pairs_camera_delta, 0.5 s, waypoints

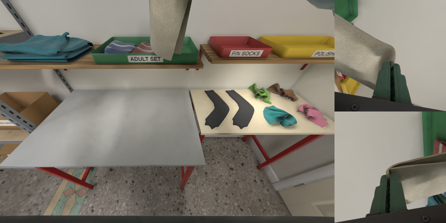R 62 -342 210, -17 -57 80, 1 81 58, 2. L -33 -348 210, 44 -53 73, 0 -81 -58, 3. Base. Head 0 46. Camera 1298, 0 -70 -72

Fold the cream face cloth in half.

R: position x=+0 y=+0 z=+0 rotation rx=+0.1 ry=+0.0 rz=+0.0 grip=-2 | L: position x=+0 y=+0 z=+0 rotation rx=+0.2 ry=+0.0 rz=+0.0 grip=-3 | base forward=+5 left=-2 turn_left=+0.0 | head pan=+0.0 tilt=+0.1
